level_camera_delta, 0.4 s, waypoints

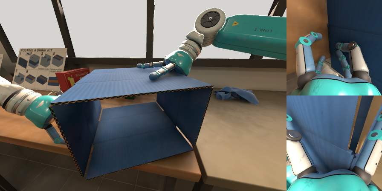R 45 106 286, -62 77 -15, 70 45 -55, 126, tips 0 -105 99, 104 0 101, 0 104 100, -102 0 103. L -172 195 229, 76 62 20, 25 -56 79, 49, tips 0 14 121, 47 0 123, 0 -48 124, -16 0 123. Base. Head 0 24. Camera 235, 0 41 91, 100 0 0

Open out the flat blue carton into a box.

R477507495502500492500t500500500i503500496m500503495r497500496 L493500499500500500505t500506503i500500500m500500499r496500501 B500500500 E500500
